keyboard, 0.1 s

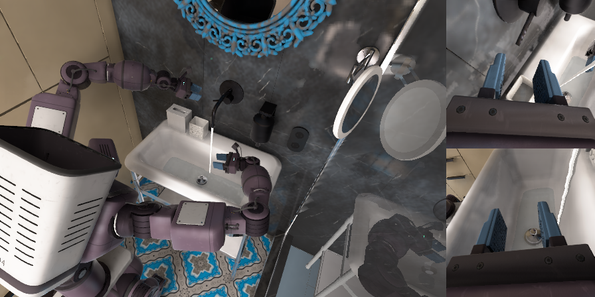R 41 929 798, -94 19 27, 28 0 96, 45. L -70 706 1033, 88 44 15, 5 23 -97, 40. Camera 1866, 5 72 69, 100 -7 0

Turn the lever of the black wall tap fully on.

esc
